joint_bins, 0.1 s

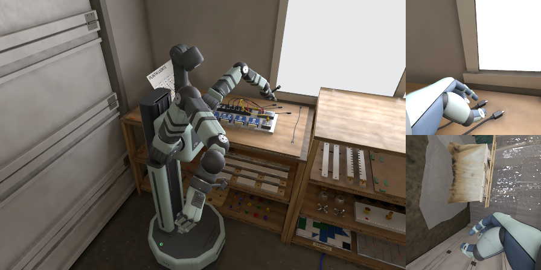R joints 158 -6 -35 98 41 -39 -17, 354 -530 352, -55 -32 -77, 51 -86 0, 11, tips 13 22 104, 13 56 105, 6 37 62, -8 34 55. L joints 155 59 -40 78 30 15 62, 302 812 93, 52 43 -74, 64 -77 0, 11, tips 13 -23 104, 13 -56 106, 5 -36 63, -9 -34 55. Torso joints 663. Base. Camera 641 -902 996, -39 71 -58, 89 46 -3

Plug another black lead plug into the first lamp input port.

128 128 128 128 128 128 128 35 128 128 128 128 128 128 128 128 128 128 128 128 119 133 138 122 129 129 127 35 128 128 128 128 128 128 128 128 128 128 128 128 128 128 128 128
